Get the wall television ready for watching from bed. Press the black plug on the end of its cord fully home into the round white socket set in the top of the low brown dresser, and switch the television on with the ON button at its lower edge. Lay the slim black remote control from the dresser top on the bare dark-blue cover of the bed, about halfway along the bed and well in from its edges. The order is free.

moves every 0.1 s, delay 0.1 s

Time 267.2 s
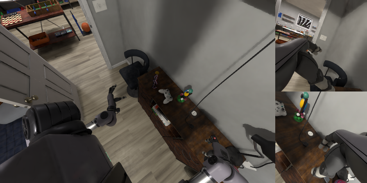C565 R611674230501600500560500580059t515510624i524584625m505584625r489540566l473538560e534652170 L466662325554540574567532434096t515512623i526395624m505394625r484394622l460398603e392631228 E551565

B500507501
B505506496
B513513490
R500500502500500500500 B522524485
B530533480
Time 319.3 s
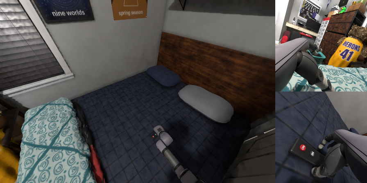C544 R549734342519596518452493587041t515508624i524584626m505544568r488541560l473538555e574660240 L405669208434540564575532557096t515512623i526395624m505394625r484394622l460398603e488638120 E470544

Ri500501500m500499505r500499505l500499503
R500495499t501498500i500499500
R500484499t501500500
R502471497t500504501m500500501l500500501
R504459495t499505501
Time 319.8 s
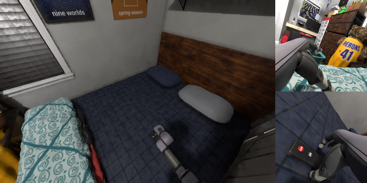C544 R550730341519596518452493587047t516502624i524586625m505543574r489540566l473537559e576660239 L405669208434540564575532557096t515512623i526395624m505394625r484394622l460398603e488638120 E470544

R507453491
R508452487
R508459485
R507467487t500501500
R505479492
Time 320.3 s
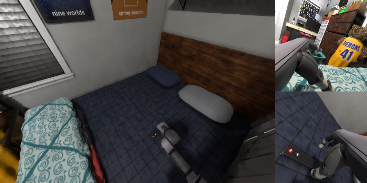C544 R553707336519596519452493587043t515506625i524586625m505543574r489540566l473537560e587658232 L405669208435540564576532557096t515512623i526395624m505394625r484394622l460398603e488638120 E470544

R502490497
hold
hold
hold
hold
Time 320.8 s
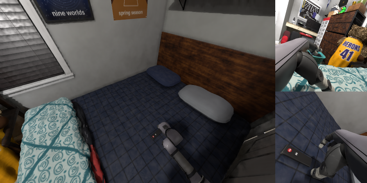C544 R554703334519596518452493587042t515507625i524586625m505543574r489540566l473537560e590657231 L405669208434540564575532557096t515512623i526395624m505394625r484394622l460398603e488638120 E470544

hold
hold
hold
hold
hold
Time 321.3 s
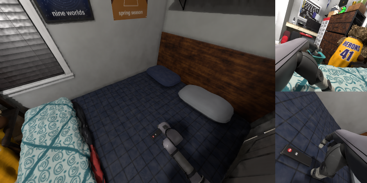C544 R554703334519596518452493587042t515507625i524586625m505543574r489540566l473537560e590657231 L405669208434540564575532557096t515512623i526395624m505394625r484394622l460398603e488638120 E470544

done
